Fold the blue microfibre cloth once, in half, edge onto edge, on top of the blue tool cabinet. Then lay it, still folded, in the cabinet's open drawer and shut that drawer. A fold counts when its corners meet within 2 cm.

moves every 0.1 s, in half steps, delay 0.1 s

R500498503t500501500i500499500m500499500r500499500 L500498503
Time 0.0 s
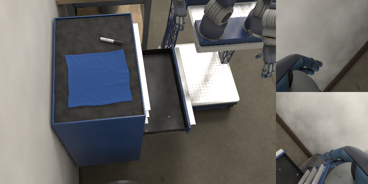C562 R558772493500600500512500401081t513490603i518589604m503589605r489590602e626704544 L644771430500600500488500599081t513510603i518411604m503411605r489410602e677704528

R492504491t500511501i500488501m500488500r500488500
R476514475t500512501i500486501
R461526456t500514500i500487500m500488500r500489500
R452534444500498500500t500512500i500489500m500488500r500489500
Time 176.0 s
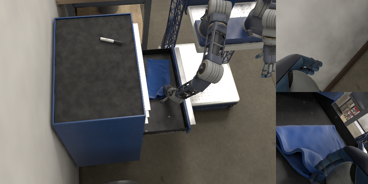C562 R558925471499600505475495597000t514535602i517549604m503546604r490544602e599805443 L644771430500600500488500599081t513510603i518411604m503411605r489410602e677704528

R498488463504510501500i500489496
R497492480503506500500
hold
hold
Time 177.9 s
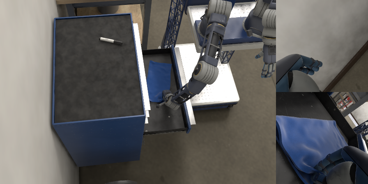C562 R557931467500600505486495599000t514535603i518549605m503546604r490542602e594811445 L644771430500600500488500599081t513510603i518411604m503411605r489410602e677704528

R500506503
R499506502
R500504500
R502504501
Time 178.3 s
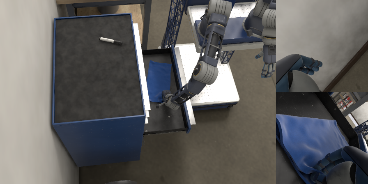C562 R557932467500600505486495599000t515535603i519549605m503546605r490542602e594812445 L644771430500600500488500599081t513510603i518411604m503411605r489410602e677704528

hold
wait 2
R503500500
R505500496
R512500491500498500500
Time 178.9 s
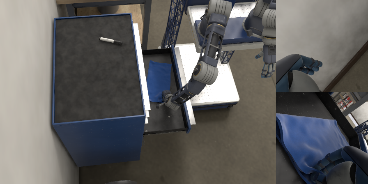C562 R557932467500600505486495599000t515535603i519549605m503546605r490542602e594813445 L644771430500600500487500599081t513510603i518411604m503411605r489410602e677704528

R518500489499496502500
R524500488499496502500
R527500488500496500500
R529500492500494500500
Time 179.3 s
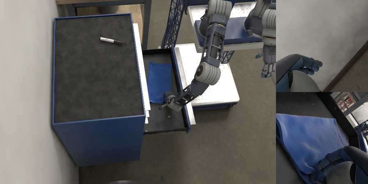C562 R561932465499600505484495599000t515535603i519549605m503546605r490542602e599812444 L644771430500600500488500599081t513510603i518411604m503411605r489410602e677704528

R530500493
R529500494500496500500
R525500496
R517500500500498500500
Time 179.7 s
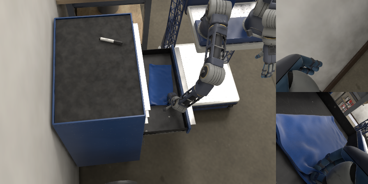C562 R567932463499600505481495598000t515535603i519549605m503546605r490542602e604812443 L644771430500600500488500599081t513510603i518411604m503411605r489410602e677704528

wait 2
R502500501
Rt500516493
R500498500t500512495i498490497m500497499r500502501
R499496502t499499499i499499499m500505500r499509501
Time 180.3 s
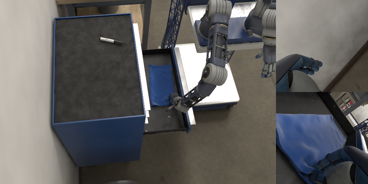C562 R568932463499600505480495598000t515535603i519549605m503546605r490542602e605812443 L644771430500600500487500599081t513510603i518411604m503411605r489410602e677704528

R499494502t498488501i499508500m500511500r500512500
R500492503t498485501i500510500m500512501r500514500
R502490501t499485501i500510500m500509501r500509499
R500488500t499493500i500505500r500505500
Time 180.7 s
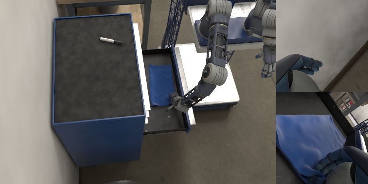C562 R568931463499600505480495598020t513524604i518557605m503557605r489556602e605811443 L644771430500600500488500599081t513510603i518411604m503411605r489410602e677704528

R500480500503500500500t500498500i500501500m500501500r500502500
R500468497506500502500
R500462497506500502500
R498462499506500502500
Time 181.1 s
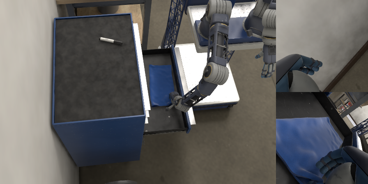C562 R568927463498600507480492598027t513519604i518559605m503559605r489559602e606808442 L644771430500600500488500599081t513510603i518411604m503411605r489410602e677704528

R499472502504500501500
hold
hold
hold
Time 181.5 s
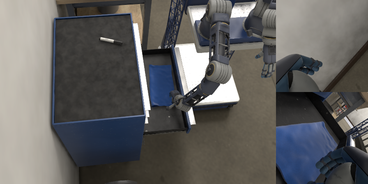C562 R568922462498599510480490597027t513520604i518559605m503559605r489559602e608804442 L644771430500600500488500599081t513510603i518411604m503411605r489410602e677704528

R496496525
R493494552498500499500
R490490577496502499500
R490488590
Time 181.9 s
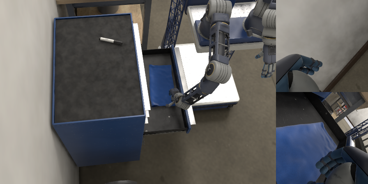C562 R567922467498599510480490598027t513520604i518559605m503559605r489559602e607803442 L644771430500600500488500599081t513510603i518411604m503411605r489410602e677704528

R487490600497502500500
R484492605496504499500e448494509
R484492608496504499500e438500513
R486490609496502499500
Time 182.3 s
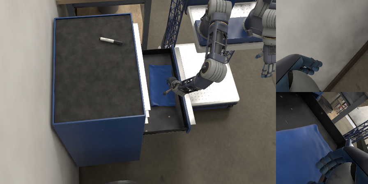C562 R564920488498600507482493598027t513520604i518559605m503559605r489559602e599801443 L644771430500600500488500599081t513510603i518411604m503411605r489410602e677704528

R487494610496502499500
R486496609
R490502607497502500500
R494506605496504499500
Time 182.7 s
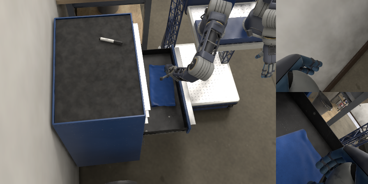C562 R561919511499600504484496599027t513520604i518559605m503559605r489559602e585804447 L644771430500600500487500599081t513510603i518411604m503411605r489410602e677704528

R495506604496504499500
R497502598
R497500578497502500500
R498498556e464522531
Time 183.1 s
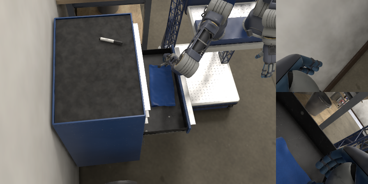C562 R559920532500600501486499599027t513520604i518559605m503559605r489559602e569811456 L644771430500600500488500599081t513510603i518411604m503411605r489410602e677704528

R498498529e486514515
R500498510e498504503
Re499500502
hold
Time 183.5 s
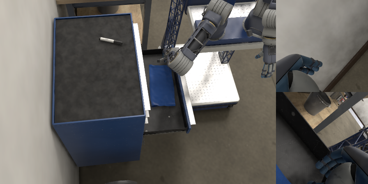C562 R559920540500600500487500599027t513520604i518559605m503559605r489559602e564814460 L644771430500600500488500599081t513510603i518411604m503411605r489410602e677704527

hold
R500478483502494497500t500504500i500496500m500496500r500496500
R502458464506486495500
R506448442509480494500t500502500i500499500m500499500
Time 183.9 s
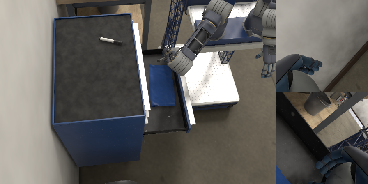C562 R559918539500600501485499599025t513520604i518558605m503558605r489558602e565812459 L644771430500600500488500599081t513510603i518411604m503411605r489410602e677704528

R511446431512476494500t501508498i500496499m500498499
R517456420513474492500t500502500i500498500
R521468416514472491500t501509498i500494499m500496499
R527480408514470491500t501514496i499491498m500495499
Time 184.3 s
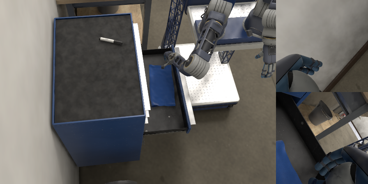C562 R561908525504599510469492595015t513527603i518554605m503555605r489555602e584801447 L644771430500600500488500599081t513510603i518411604m503411605r489410602e677704528

R533488402516470492500t500501500i500499500m500500501
R537492400516472492500t499492502i500505501m500502501e610474483
R539492402514472491500t499489503m500503501
R538492406514470491500
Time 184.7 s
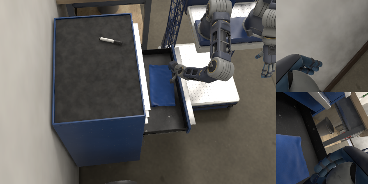C562 R568905504507597523448484584009t513531603i518551604m503553605r489555602e610795441 L644771430500600500488500599081t513510603i518411604m503411605r489410602e677704528

R541494408513470492500
R548496419512474494500
R563498432509482494500
R583498449505490496500
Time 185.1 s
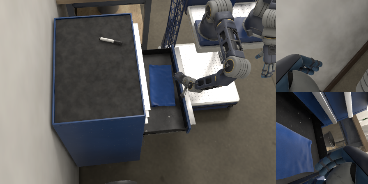C562 R578903485506594534431479569018t513524604i518555605m503554605r489555602e628791442 L644771430500600500487500599081t513510603i518411604m503411605r489410602e677704528

R598500466e560482513
R605508483
R599522494
R571548498
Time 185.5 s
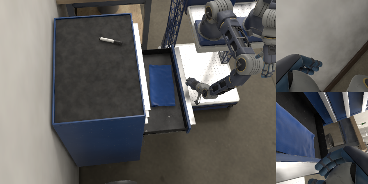C562 R598904477506593537428479566018t513524604i518555605m503554605r489555602e642789445 L644771430500600500487500599081t513510603i518411604m503411605r489410602e677704528

R538566499
R514566498
R501552498
R497528500
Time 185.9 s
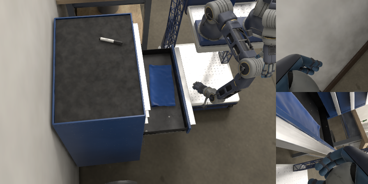C562 R608918477506593537428478566018t513524604i518555605m503554605r489555602e647802447 L644771430500600500488500599081t513510603i518411604m503411605r489410602e677704528

hold
hold
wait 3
R499498502
hold
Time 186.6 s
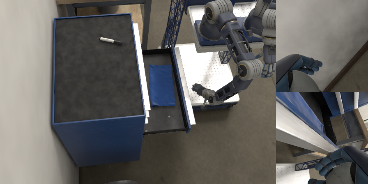C562 R608920477506593537428479566018t513524604i518555605m503554605r489555602e647803447 L644771430500600500487500599081t513510603i518411604m503411605r489410602e677704528

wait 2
R476498495t500504500i500496500m500496500r500495500
R454500491
R439502492500496503500t500502500i500498500m500499500
R432502494501492508500t500505498i500498499m500498499r500499500e478520496
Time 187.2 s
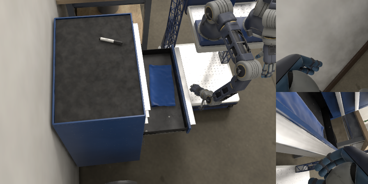C562 R603920475506593537428479566013t513527604i518552605m503552605r489552602e644804446 L644771430500600500488500599081t513510603i518411604m503411605r489410602e677704528

R414502491500488513500t501512496i500497499m500496499
R406502489502486514500t502519493i500493497m501494498
R401500489504484515500
R400500487504482515500i500495498m500497498
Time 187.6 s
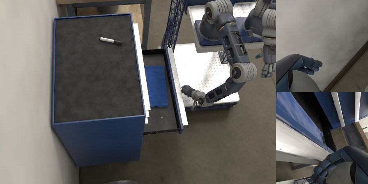C562 R586920474496592538425472560000t514537601i517545603m503548604r489550602e640809445 L644771430500600500487500599081t513510603i518411604m503411605r489410602e677704528

R400498487502482517500t499490504i501505503m499504502
R401496486501482516500i501506503
R401498486504484515500t500491503i501506502m500504502e471542506
R401500486504484515500i502506502
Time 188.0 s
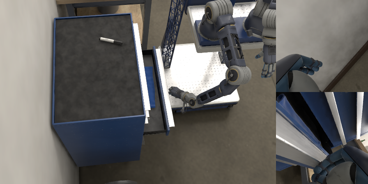C562 R565920471481590539422462550003t512532604i517547605m503549605r489550602e637818447 L644771430500600500488500599081t513510603i518411604m503411605r489410602e677704528

R405498487502486514500
R414498485500488510500
R421498489501494506500i501504500
R426500492
